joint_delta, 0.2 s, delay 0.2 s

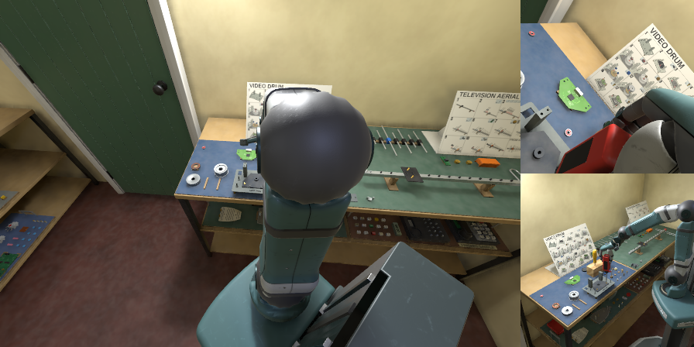R joints 41 -4 131 18 -3, 390 -272 214, -4 -1 -100, 78 -62 -3, 38, tips 15 19 124, 22 69 126, 3 74 126. Torso joints 571. Base. Head -43 49. Camera -2 118 735, 48 -45 -75, -68 -73 0

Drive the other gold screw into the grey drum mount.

R501491494510432484t503529492i499482495m502490497 T501 B500500500
